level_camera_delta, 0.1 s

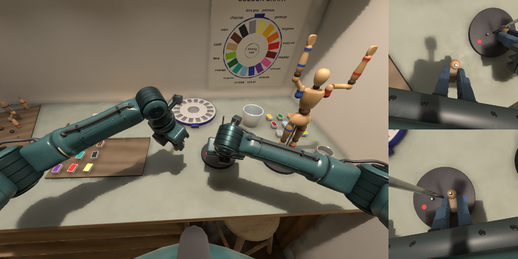R 107 471 405, 11 85 51, 98 0 -21, 15. L -53 415 396, 22 94 26, 77 0 -64, 15. Base. Head 0 41. Camera 502, 0 66 75, 100 0 0

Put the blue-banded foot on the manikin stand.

R501502500500500500485 L500500500500500500485
